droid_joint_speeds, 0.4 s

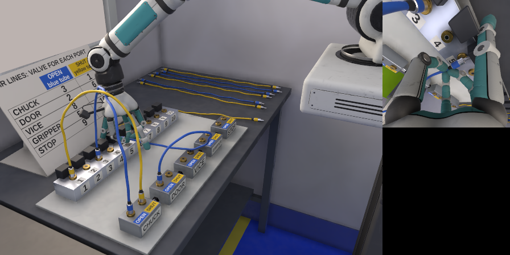R joints -18 67 64 6 62 106, 637 215 925, -25 2 -97, -3 -100 -1, 4, tips 0 -9 133, 95 -31 143, 6 8 134, -7 8 134, -90 -29 145. Torso joints 840. Base. Camera 54 900 1442, 42 -77 -47, -88 -47 -1

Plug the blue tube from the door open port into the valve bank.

[0.00, 0.03, -0.08, -0.01, 0.04, 0.01, 1.00, 0.000, -0.003, 0.003, 0.000, 0.000, 0.000, 0.000, 0.000, 0.000, -0.003, 0.003, 0.003, 0.000, 0.000, 0.000, 0.000, 0.000, 0.000, 0.000]
